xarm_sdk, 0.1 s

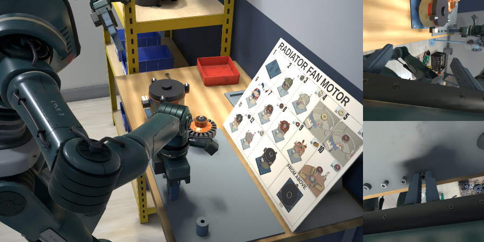R 319 -308 30, -1 0 -100, -1 -100 0, 9. L 289 247 178, 19 -79 -59, -24 -62 75, 110. Base. Camera 139 -965 711, 24 78 -57, 96 -29 1
right.set_servo_cartesian([319.1, -308.3, 30.4, 179.9, 0.4, -0.7])
right.set_gripper_position(73)
left.set_servo_cartesian([288.8, 246.7, 178.5, 128.2, -17.6, 0.1])
left.set_gripper_position(850)
base.move(0.0, 0.0, 0.0)

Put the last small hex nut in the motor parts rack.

right.set_servo_cartesian([322.1, -309.3, 29.4, 180.1, 0.2, -0.7])
right.set_gripper_position(52)
left.set_servo_cartesian([289.4, 246.6, 178.3, 128.2, -17.5, 0.1])
base.move(0.0, 0.1, 0.0)
